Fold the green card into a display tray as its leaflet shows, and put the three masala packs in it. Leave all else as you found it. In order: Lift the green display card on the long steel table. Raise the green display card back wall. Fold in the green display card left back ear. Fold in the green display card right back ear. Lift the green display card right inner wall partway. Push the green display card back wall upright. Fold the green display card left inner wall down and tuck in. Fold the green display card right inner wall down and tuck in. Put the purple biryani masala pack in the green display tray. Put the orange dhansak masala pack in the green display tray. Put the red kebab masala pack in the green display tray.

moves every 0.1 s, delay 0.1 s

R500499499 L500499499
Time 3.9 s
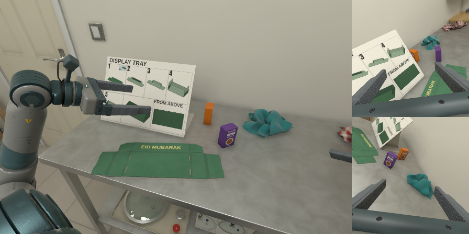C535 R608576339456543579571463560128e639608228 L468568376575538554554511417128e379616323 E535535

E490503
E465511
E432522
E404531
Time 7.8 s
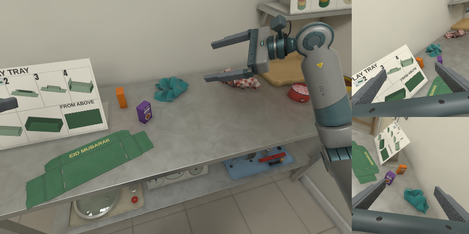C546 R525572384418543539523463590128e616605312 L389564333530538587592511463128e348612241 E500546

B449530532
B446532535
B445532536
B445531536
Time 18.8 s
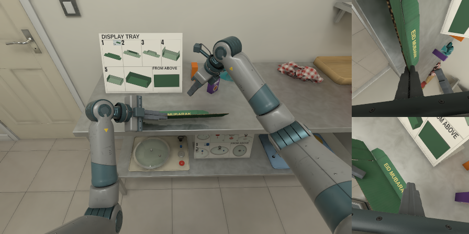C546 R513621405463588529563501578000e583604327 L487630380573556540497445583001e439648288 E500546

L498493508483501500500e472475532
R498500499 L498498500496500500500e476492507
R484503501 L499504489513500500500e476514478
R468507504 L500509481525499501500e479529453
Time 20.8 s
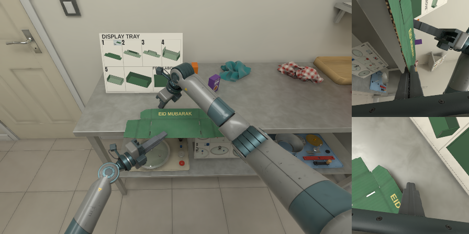C546 R478646409463588529563500578000e556611327 L487648369573500568500400500001e412658242 E500546

R501493492
R502487485
R502483479
R502483475
R501488470
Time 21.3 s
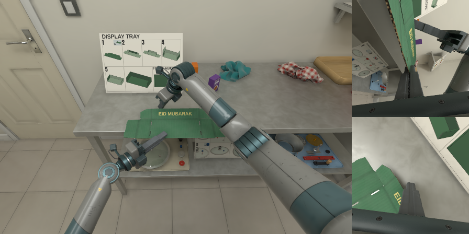C546 R479643406463588530563500578000e558611327 L487648369573500568500400500001e412658242 E500546

R501493466
R501499464e507516489
R501504464e506518487
R501508466
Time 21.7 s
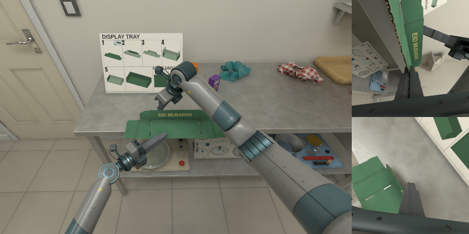C546 R479639395463588531563500577000e562616324 L487648369573500568500400500001e412658242 E500546

R501506470
R501505476
hold
R500500499
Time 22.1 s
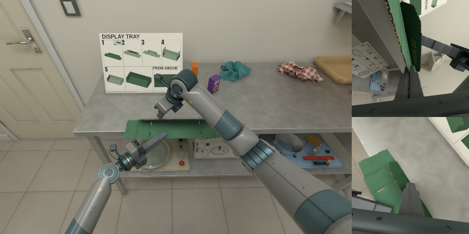C546 R479641387463588530563500577000e564620321 L487648369573500568500400500001e412658242 E500546

R499497513498501499500
R497496525497509499500
R495497532496519498500
R490499533495526498500e468476517
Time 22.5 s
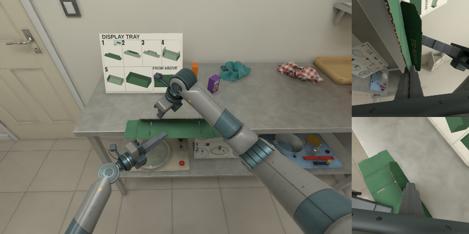C546 R479640390464588530565500576000e562618323 L486648370573500568500400500001e412658243 E500546

R484499530495529497500e466468520
R477500525495531497500e464461522
R472501520495531497500e460458521
R468502513495532497500e455458517
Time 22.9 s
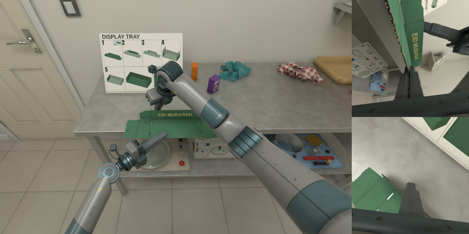C546 R473641401479592533587502549000e548606330 L487648369573500568500400500001e413658242 E500546

R466503506495531497500e451458513
R465503500495531497500e447458508
R467503496496529497500e448460503
R477501496497521498500e459471500
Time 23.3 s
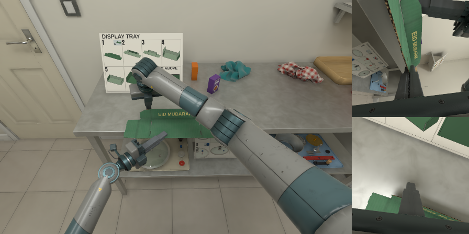C546 R463642403492594532598501520000e536595333 L487648369573500568500400500001e413658242 E500546

R488499497499512499500e477483499
hold
hold
hold
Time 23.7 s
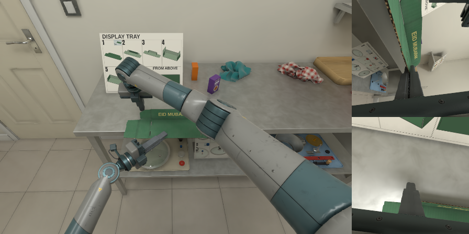C546 R457643403500595531600500502000e527588333 L487648369573500568500400500001e413658242 E500546

hold
R500500482e510503502
R500501467e518507503
R503499459
